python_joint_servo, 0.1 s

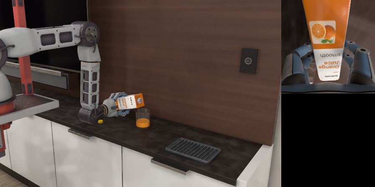R joints -86 79 106 -3 -95 -16, 314 682 113, 1 100 0, -28 1 96, 61, tips 19 -38 146, 18 38 146, -18 38 146, -18 -38 146. Torso joints 402. Base. Camera 1263 -428 572, -58 77 -27, 80 60 0
arm.servo_j([-1.506, 1.386, 1.842, -0.059, -1.653, -0.284])
arm.gripper.move(0.061)
arm.move_thumb(0.019, -0.038, 0.146)
arm.move_index(0.018, 0.038, 0.146)
arm.move_middle(-0.018, 0.038, 0.146)
arm.move_ring(-0.018, -0.038, 0.146)
torso.move(0.402)
base.move(0.000, 0.000, 0.000)

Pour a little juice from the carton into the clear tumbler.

arm.servo_j([-1.506, 1.374, 1.853, -0.059, -1.660, -0.223])
arm.gripper.move(0.046)
arm.move_thumb(0.019, -0.014, 0.141)
arm.move_index(0.018, 0.008, 0.139)
arm.move_middle(-0.018, 0.007, 0.138)
arm.move_ring(-0.018, -0.004, 0.137)
